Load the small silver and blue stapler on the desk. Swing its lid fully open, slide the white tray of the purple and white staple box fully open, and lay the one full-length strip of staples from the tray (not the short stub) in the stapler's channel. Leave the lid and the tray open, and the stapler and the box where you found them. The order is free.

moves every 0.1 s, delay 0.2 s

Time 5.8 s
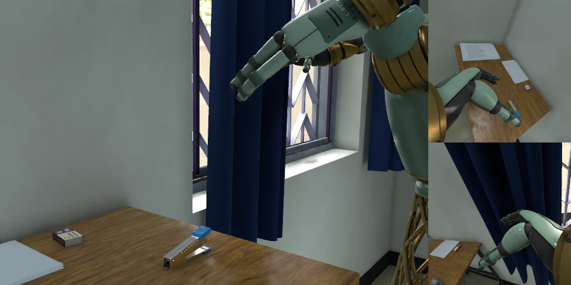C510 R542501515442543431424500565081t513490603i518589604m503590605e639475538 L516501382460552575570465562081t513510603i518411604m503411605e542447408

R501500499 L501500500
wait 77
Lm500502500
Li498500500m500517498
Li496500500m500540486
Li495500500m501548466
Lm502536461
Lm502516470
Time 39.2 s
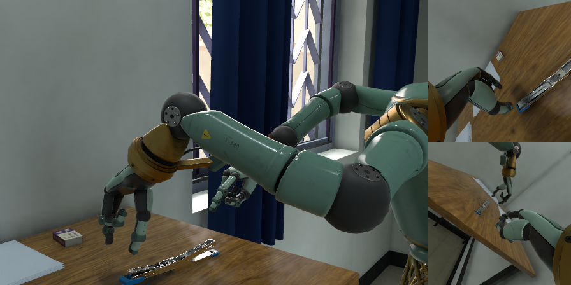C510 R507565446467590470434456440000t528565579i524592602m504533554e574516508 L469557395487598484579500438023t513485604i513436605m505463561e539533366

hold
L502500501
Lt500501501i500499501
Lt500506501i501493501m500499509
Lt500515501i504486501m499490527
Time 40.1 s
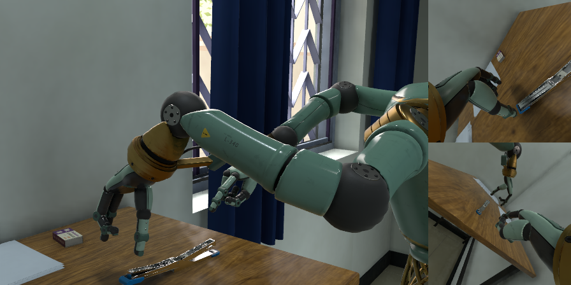C510 R507565446467590471434456439000t528565579i524592602m504533554e574517508 L469557395487598485579500438046t513497605i516422607m504456588e539533366

Lm501488499
hold
Lm500498500
hold
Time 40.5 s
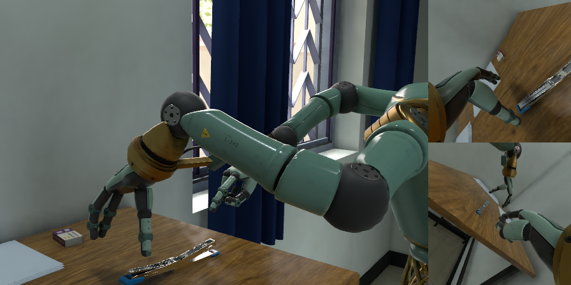C510 R507565446467590471434456439000t528565579i524592602m504533554e574517508 L469557395487598485579500438081t513510603i520411604m505412605e539533366

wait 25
R504499501493501495500 L497498505504494500500t500496501i500503501m500502500
R504498503487502491500 L492498511507487500500t500491501i500508501m500509500
R503496504485503490500 L490498513509484501500m500511500
R504496504485503490500 L491497513510483501500t500490500i500509500m500512500
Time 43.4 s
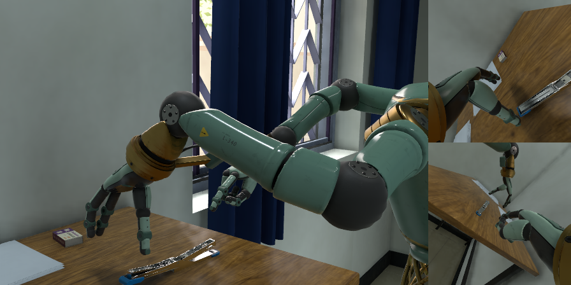C510 R507565445470590467432456441000t528565579i524592602m504533554e574515507 L468557396488598486581502441081t513510603i520411604m505411605e538533366

R504496504484503490500 L491497513510484500500t500496500i500501500m500501500
R504497504484503490500 L491498513509485500500t500484501i500508501m500506500
R504497504484503489500 L491498512509484501500t500494500i500505500m500505500
R503497504484503489500 L491498512510484501500i500510500m500505500
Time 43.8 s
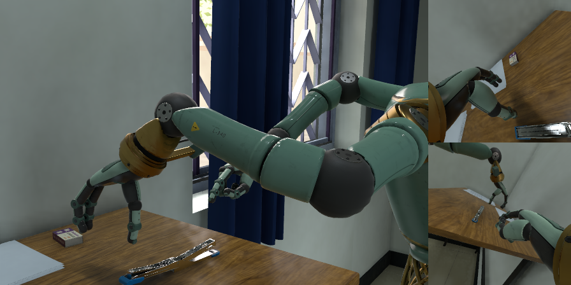C510 R508562447483582445422455457000t528565579i524592602m504533554e574511505 L463556402490599499594509466065t513498604i520420605m505421605e535530367

R504498503484502490500 L491499512510484501500t500499499i500502499m500505500
R504498503484502490500 L492500512509484500500i500504500m500505500
R504498504485503490500e498506498 L492500513509484500500t500490499i500504500m500506499
R503497504485503490500e498507498 L491500513510484501500t501475496i499512499m500512498
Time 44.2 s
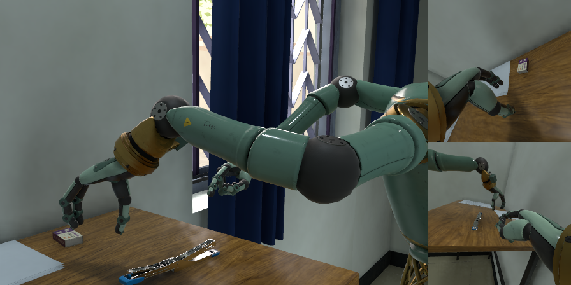C510 R509561448493568427413460470000t528565579i524592602m504533554e574513506 L458556408488599510599513491051t513491604i520428605m505428605e532527370

R503497503485503490500 L491501513510484501500t500501500i500501500m500501500
R504498503485503490500 L491502512510484501500m500497501
R504498503484503490500 L492502512509484501500m500494501
R504498502484502490500 L492502512509484500500
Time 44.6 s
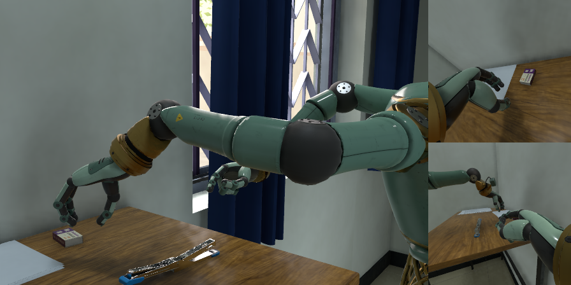C510 R510559449499551414406469482000t528565579i524592602m504533554e574516507 L453556414484596521598513517032t513480603i519435605m505435604e528522373

R504497503484502490500 L492503513510484500500
R505497503484503489500 L492503513510484501500
R505498502485503489500 L492503513509484501500
R505498502485502490500 L492504513509484500500
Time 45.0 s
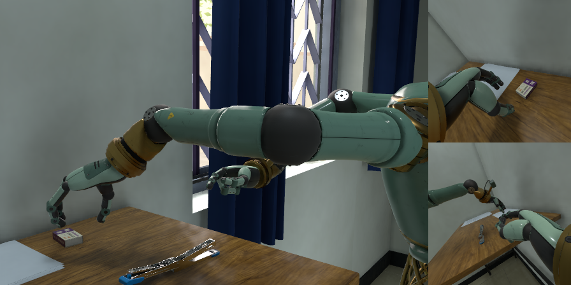C510 R510558450502528404402482492000t528565579i524592602m504533554e574520509 L448558420477593530590509542047t513490604i520431605m505431605e524519379

R504498502485503490500 L492504513510484500500
R504498502485503491500 L492503512509485501500
R504498501491501494500 L496502507505491501500
R503499500497500498500
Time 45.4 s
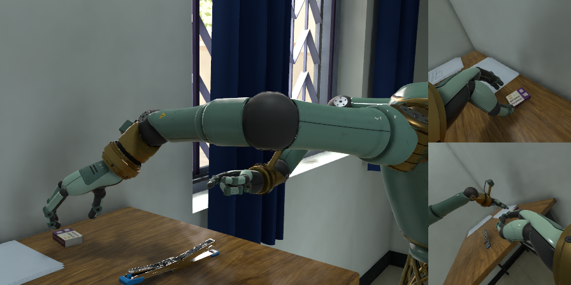C510 R511556451501506400400497499000t528565579i524592602m504533554e575524511 L443559426469588537578501563047t513490604i520431605m505431605e519516387

hold
hold
hold
L502499500500500500500
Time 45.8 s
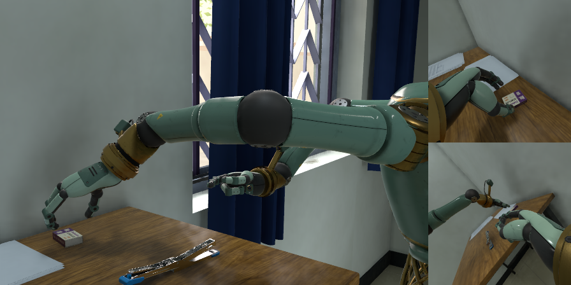C510 R512556451501500400400500499000t528565579i524592602m504533554e575526512 L442560427467586537574500567047t513490604i520431605m505431605e518515390

hold
R501499500
hold
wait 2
L499504503495500496500
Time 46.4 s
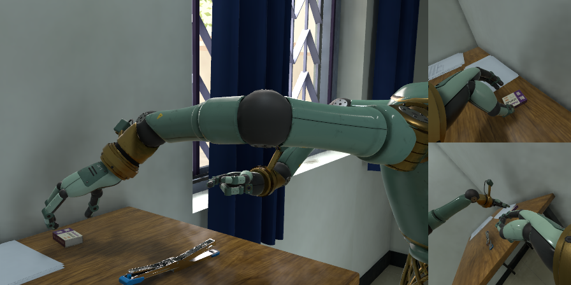C510 R511556451501500400400500499000t528565579i524592602m504533554e575526512 L442560427467586538574500567047t513490604i520431605m505431605e518515390

L496508506490500492500
L495510508489500490500
L496511507490500491500
L498510505493500494500
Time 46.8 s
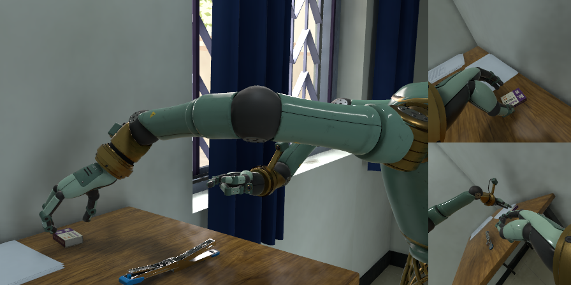C510 R511556451501500400400500499000t528565579i524592602m504533554e575526512 L440562428474592529574500567047t513490604i520431605m505431605e516514396

L500508503
L502508502499500500500
L502507501
L502504500
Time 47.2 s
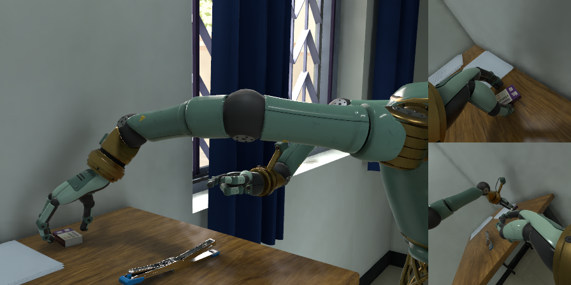C510 R511556451501500400400500499000t528565579i524592602m504533554e575526512 L439567430482596522574499567047t513490604i520431605m505431605e513516407

hold
hold
hold
Lt500494500i500505500m500505500
hold
